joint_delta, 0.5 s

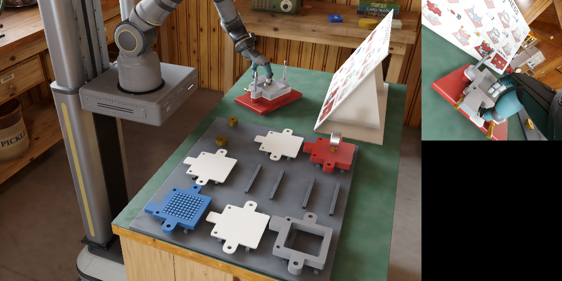R joints -3 38 54 123 -90 72 141, 392 219 55, 15 -5 -99, 87 -46 15, 38, tips 13 15 105, 17 66 106, 4 65 105. Torso joints 580. Base. Camera 720 -1025 657, -32 77 -55, 93 38 -1

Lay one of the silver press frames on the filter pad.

R564430563491595474410506t499496500i500501499m500499500 B500500500
